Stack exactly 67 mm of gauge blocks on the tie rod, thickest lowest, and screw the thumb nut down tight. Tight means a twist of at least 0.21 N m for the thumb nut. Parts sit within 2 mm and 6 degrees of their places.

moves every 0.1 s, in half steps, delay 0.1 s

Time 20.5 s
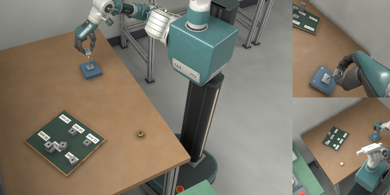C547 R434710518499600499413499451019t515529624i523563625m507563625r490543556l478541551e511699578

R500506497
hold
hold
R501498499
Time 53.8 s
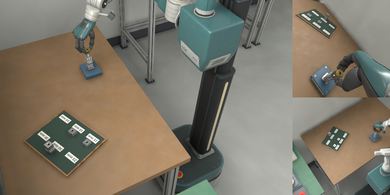C547 R435710518500600500435500424021t515527624i524563625m506563625r490542556l478541551e493665607

R504510498
R503508500
R501508499
R503508497
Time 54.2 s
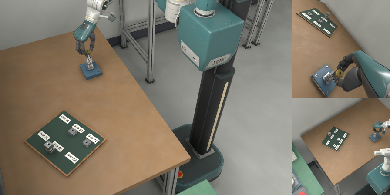C547 R435712518500600500435500424021t515527624i524563625m506563625r490542556l478541551e493665607

R504508498
R503506500
R504506498
R504504498
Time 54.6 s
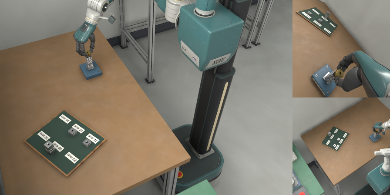C547 R435714518500600499435499424021t515527624i524563625m506563625r490542556l478541551e493665607

hold
hold
R503504500500516500500
R504504501500536500500
R504504501500560500500
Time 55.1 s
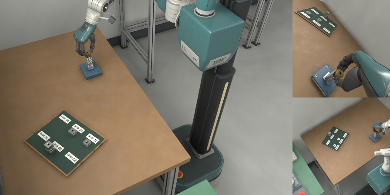C547 R435714518499600499432499427020t515527624i523562625m506563625r490542556l478541551e493665607

R504504501501578499500
R503504500500588497500
R504504498499592499500
R504504498500594500500
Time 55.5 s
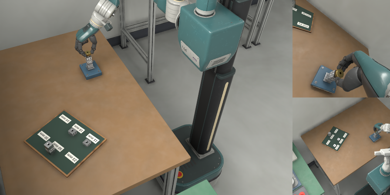C547 R435714518500600499405500470020t515528624i524563625m506563625r490542556l478541551e488665604

R504504498501594499500
R504504498501594499500
R506504500501594499500
R506504500500594497500
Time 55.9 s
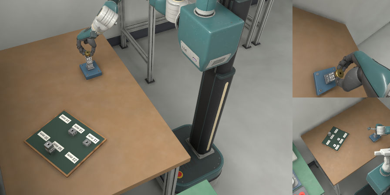C547 R435714518499600499407500536020t515528624i524563625m506563625r490542556l478541551e473666591

R506504497500590497500
R506504497501560499500
Re489454479
R506504500500506500500
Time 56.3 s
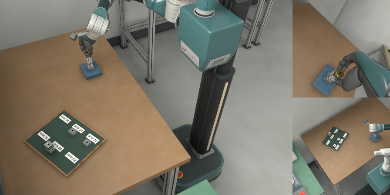C547 R435714518499600500443500582020t514528623i524563625m506564625r490542556l478541551e463663578

hold
hold
R504502498500520497500e494490486
R507502498500540497500e487474472
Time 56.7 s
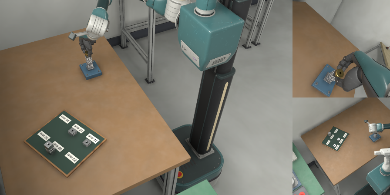C547 R435714518499600500445500583020t515528624i524563625m506563625r490542556l478541551e463659578

R506502497499554499500e486466465
R506502497499562499500e487466467
R506504497499570499500e489468468
R504504498499576499500
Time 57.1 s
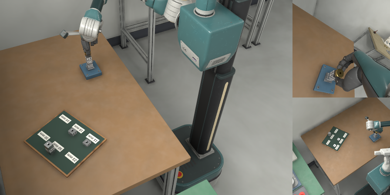C547 R435714518499600500478500598020t515528624i524563625m506563625r490542556l478541551e460652571

R504502498499582499500e491494478
R504504498499586499500
R504504498499594499500
R504504498499600499500e500510503
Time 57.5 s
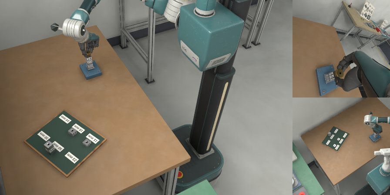C547 R435714518499600500535500594020t515528624i524563625m506563625r490542556l478541551e458650566

R504504498497604500500
R504502498497604500500
R504502498496604499500
R504504498499604499500
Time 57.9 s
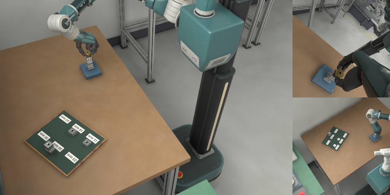C547 R435714518499600500589501545020t516527624i524563625m506563625r490542556l478541551e459652569

R504504498499606499500e528508553
R503502500497606500500
R503502500497604500500
R503502500497604500500
